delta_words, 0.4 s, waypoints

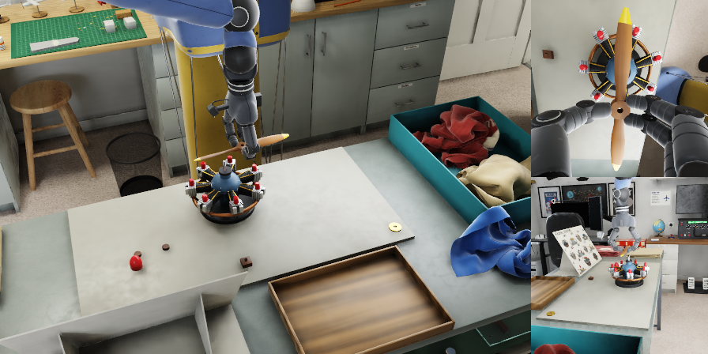R -68 823 1157, -2 100 6, -39 -6 92, 18, tips 0 -23 158, 15 19 161, -15 18 160. Base. Camera 1014, -1 62 78, 100 1 0

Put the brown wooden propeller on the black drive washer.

R left 46 down 12 near 12 tipaway 1 cw 2 tipleft 1 close 15t500508497i500491496m500493497 B500500500
